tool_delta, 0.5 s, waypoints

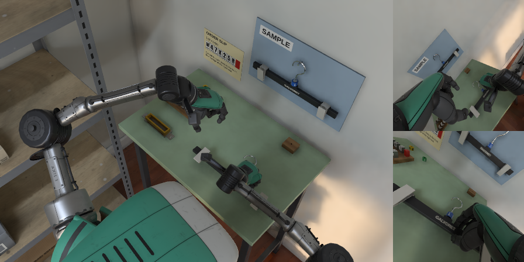R 143 1095 637, -4 100 7, 66 -2 75, 18, tips 14 27 124, 20 60 126, 4 60 126, -13 59 121, -27 55 109. L 36 821 658, 0 100 3, -90 1 -44, 32, tips 15 -15 124, 15 -79 125, 7 -44 75, -10 -40 66, -21 -39 60. Base. Camera 1144, 0 79 61, 100 0 0

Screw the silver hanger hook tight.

R499499527498503498485t502527491i501484494m501495498r500497499 L500499500500500500499t500500500i500500500m500500500l500500500 B500500500
